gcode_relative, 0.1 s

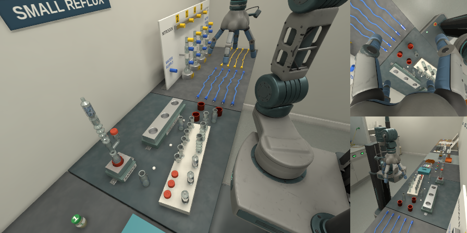R 316 -340 343, 0 0 -100, 0 100 0, 160, tips 0 -93 158, 93 0 158, 0 93 158, -93 0 158. Base. Camera 193 393 604, 39 -64 -66, -89 -46 -7

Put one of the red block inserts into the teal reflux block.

G91 G1 X-0.6 Y-0.4 Z-0.2
M100 (base) 0.4 0.0 0.1
